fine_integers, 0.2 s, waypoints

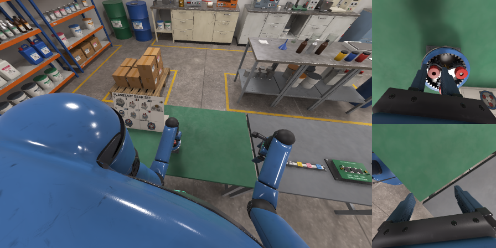R 561 -170 210, 6 6 -100, 100 -2 6, 94. L 407 328 109, 0 0 -100, -29 96 0, 34. Base. Camera 93 39 907, 50 31 -81, 53 -85 0
56092,-17002,20965,22433,21940,1320,9400,40690,32774,10885,-4677,31055,49,3389,0,0,0

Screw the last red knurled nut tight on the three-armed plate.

56091,-16999,20965,22434,21939,1321,9400,40704,32777,10969,-11801,29114,53,3389,14,-1,0
